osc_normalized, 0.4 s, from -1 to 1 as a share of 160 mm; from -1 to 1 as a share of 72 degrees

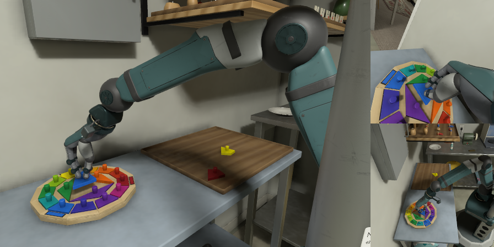R 381 499 72, -2 1 -100, 59 81 0, 5, tips 15 35 124, 23 53 125, 6 58 126. Base. Camera -216 356 367, 94 -20 -28, -20 -98 1

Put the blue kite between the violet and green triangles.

[-0.024, 0.025, -0.065, 0.000, 0.004, 0.004, 1.00, 0.000, 0.000, 0.000, 0.000, 0.000, 0.000, 0.000, 0.000, 0.000, 0.000, 0.000, 0.000]
